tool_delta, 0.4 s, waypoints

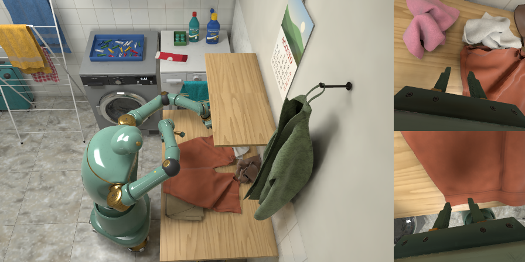R -110 1516 1025, 8 100 1, 15 -1 -99, 40. L 175 1534 1191, 48 88 -1, -2 0 -100, 40. Base. Camera 2450, 3 80 60, 100 -3 0

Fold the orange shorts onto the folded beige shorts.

R488468539500500509500 L532507546509503483500 B500500500
